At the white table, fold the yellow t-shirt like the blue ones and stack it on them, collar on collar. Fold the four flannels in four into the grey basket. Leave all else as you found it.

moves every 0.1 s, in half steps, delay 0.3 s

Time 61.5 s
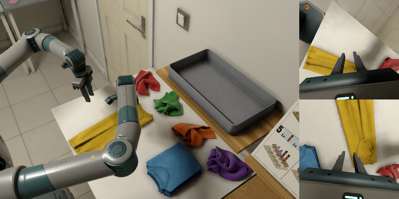C547 R477753450501600508479492597033e476686359 L425752488508600505531493595034e351695535

R508508506504546501500 L547512521505530495500
R510510506506546500500 L547514521505532495500e518506491
R510510506506546500500e501504502 L551514519505532495500
R510512506506546500500 L551514521505532495500
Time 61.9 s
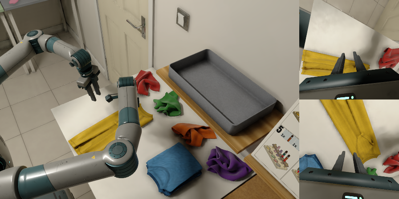C547 R479754451502599510501490599033e477687359 L431754491511599505544490589034e354697534

R512510507504546501500 L551514521505530495500
R512512507504544501500 L549518520505530495500
R513514509504544501500 L551518519505530495500
R515514510504544501500 L551516519505530495500
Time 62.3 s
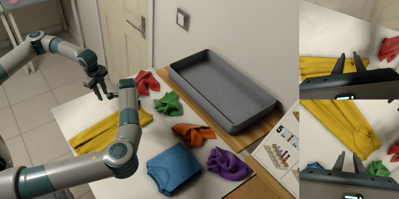C547 R481757452505599512531487594033e477688358 L441757495515599505561487578034e356697533

R515514508504542501500 L552516517503526497500
R517514508504542501500 L552518515501520498500
R515516508504540501500 L553522506498512501500
R517516510504540501500 L558526499497506503500
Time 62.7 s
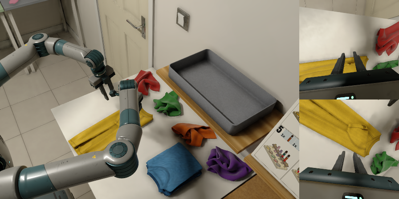C547 R483759454507599513551485585033e476689360 L449760498517598504572484568034e360699531

R515514510504536501500 L564528491495502505500
R518516512504532501500 L565532489495500505500
R523522523499522504500 L563532489495500505500
R528530536496512507500 L559532490
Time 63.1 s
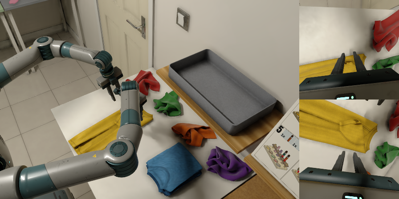C547 R486762455509599513569484571033e476690361 L458764499515599501576487564034e368702526

R537538552492504510500 L555528496497500503500
R541540561492500510500 L550526501497498505500
R544538563492500508500 L545522506495498505500
R540534556492500508500 L539518508494500508500
